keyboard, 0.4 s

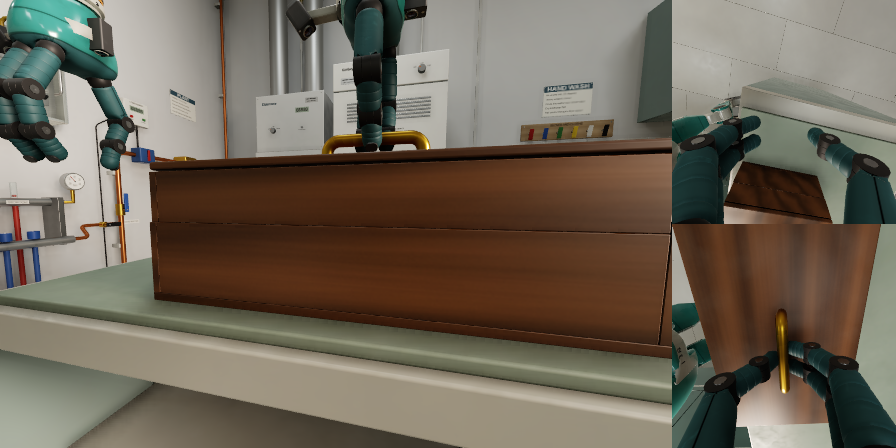R 35 -61 248, 2 100 0, 24 -1 97, 5, tips 0 -12 145, 12 10 146, -12 10 147. L -282 -55 289, 0 100 0, 5 0 100, 51, tips 0 35 146, 12 -33 147, -12 -33 147. Base. Camera 942, 0 9 100, 100 0 0

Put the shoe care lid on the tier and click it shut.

R> f6 x5 thumb 0 1 0
